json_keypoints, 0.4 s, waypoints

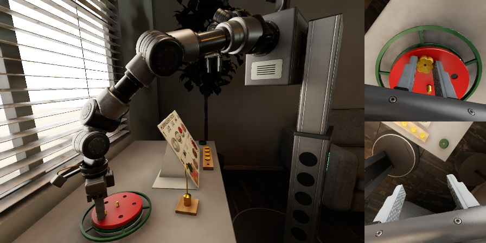R 388 26 496, 0 0 -100, 99 -15 0, 70. L 280 784 59, 0 1 -100, 94 -35 0, 27. Base. Camera -202 927 410, 68 -70 -20, -72 -69 -3
{"right": {"points": [387.6, 26.5, 615.5, 343.1, 33.1, 495.5, 432.1, 19.3, 495.6]}, "left": {"points": [279.2, 783.2, 178.7, 301.7, 775.7, 58.8, 257.4, 792.1, 58.7]}, "base": [0.0, 0.0, 0.000]}

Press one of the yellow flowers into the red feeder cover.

{"right": {"points": [388.1, 27.8, 615.6, 343.5, 34.3, 495.6, 432.5, 20.4, 495.6]}, "left": {"points": [279.0, 783.1, 181.7, 288.6, 779.9, 61.7, 269.8, 786.9, 61.7]}}
